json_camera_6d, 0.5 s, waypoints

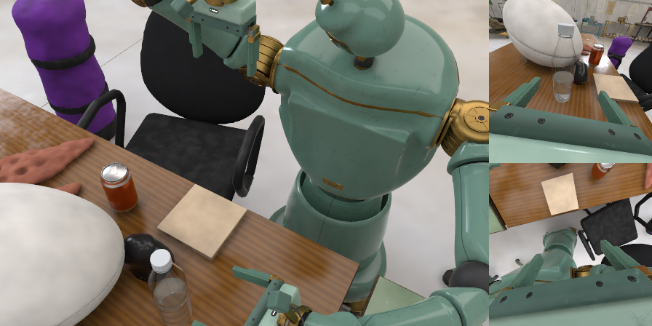R -39 -196 770, 0 68 74, -86 -38 35, 110. L -39 227 682, -84 -14 52, 51 -54 67, 110. Camera 786, 0 -68 -73
{"right": {"position": [-0.039, -0.196, 0.770], "rotation": [-0.516, 0.629, -0.582, -0.857, -0.381, 0.348], "gripper": 0.110}, "left": {"position": [-0.039, 0.227, 0.682], "rotation": [-0.188, -0.827, -0.530, 0.507, -0.544, 0.669], "gripper": 0.110}}

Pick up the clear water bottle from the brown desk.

{"right": {"position": [-0.039, -0.196, 0.770], "rotation": [-0.516, 0.629, -0.582, -0.857, -0.381, 0.348], "gripper": 0.110}, "left": {"position": [-0.067, 0.232, 0.693], "rotation": [-0.161, -0.714, -0.681, 0.358, -0.685, 0.634], "gripper": 0.110}}
